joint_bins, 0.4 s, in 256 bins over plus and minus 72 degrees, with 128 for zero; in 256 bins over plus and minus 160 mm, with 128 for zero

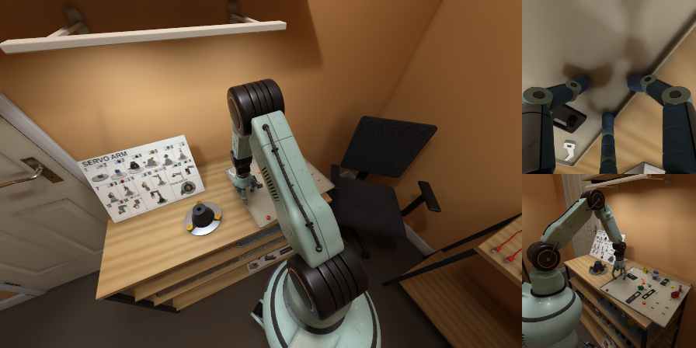R joints 22 44 106 5 25 -99, 436 -187 819, 1 0 -100, 31 95 0, 57, tips 0 -38 147, 33 16 146, -32 17 146. Torso joints 302. Base. Head -48 48. Camera 22 151 1553, 45 -50 -74, -74 -67 0

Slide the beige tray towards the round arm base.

125 129 126 128 129 134 112 128 128 128 128 130 128 128 130 128 128 128 128 128 128 128
